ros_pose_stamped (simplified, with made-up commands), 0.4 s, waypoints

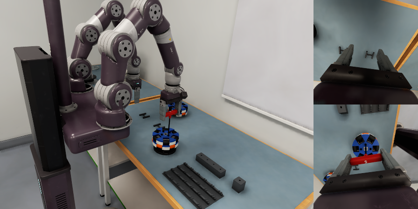R 361 -146 201, -1 0 -100, -100 -8 1, 83. L 356 187 163, -1 0 -100, 1 100 0, 70. Base. Camera -246 -859 669, 54 73 -41, 81 -58 4
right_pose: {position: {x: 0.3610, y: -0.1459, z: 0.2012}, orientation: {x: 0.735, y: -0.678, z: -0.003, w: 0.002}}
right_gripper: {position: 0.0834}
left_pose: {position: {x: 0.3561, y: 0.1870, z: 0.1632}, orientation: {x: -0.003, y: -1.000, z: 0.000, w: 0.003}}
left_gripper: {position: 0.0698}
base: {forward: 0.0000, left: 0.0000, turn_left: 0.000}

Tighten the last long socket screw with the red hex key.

right_pose: {position: {x: 0.3617, y: -0.1461, z: 0.1995}, orientation: {x: 0.966, y: -0.259, z: 0.000, w: 0.000}}
right_gripper: {position: 0.0735}
left_pose: {position: {x: 0.3561, y: 0.1869, z: 0.1632}, orientation: {x: -0.003, y: -1.000, z: 0.000, w: 0.003}}
